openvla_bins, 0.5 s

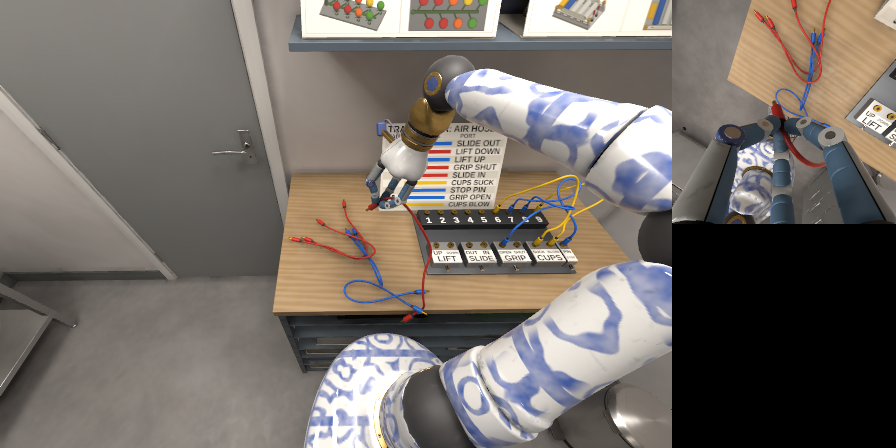R 103 -55 591, -26 61 75, 97 19 18, 5, tips 0 -13 148, 7 5 147, -10 2 147. Base. Head 0 50. Camera 734, 0 -64 -77

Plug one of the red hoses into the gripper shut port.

137 121 117 129 129 127 0 128 128 128 128 128 128 128 128 128 128 128 128 128 128
